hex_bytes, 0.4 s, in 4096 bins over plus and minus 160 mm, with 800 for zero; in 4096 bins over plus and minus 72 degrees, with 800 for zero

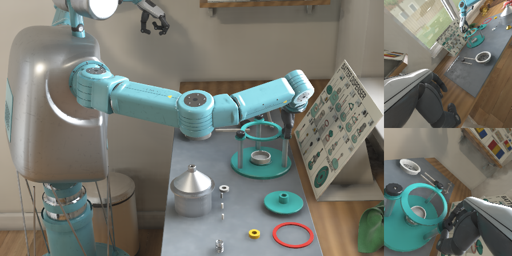R 258 735 1413, -1 100 0, 14 0 99, 13, tips 17 27 106, 17 66 108, 6 44 74. L -157 592 1976, -1 100 0, -95 -1 30, 20, tips 17 -23 106, 17 -71 108, 6 -44 74. Base. Camera 865, -1 45 89, 100 3 0

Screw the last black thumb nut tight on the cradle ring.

8068017FD7FE8017BFDF57FA7E18038087DD801800800800800800800800800800C9C800800800800800800800800800800800800
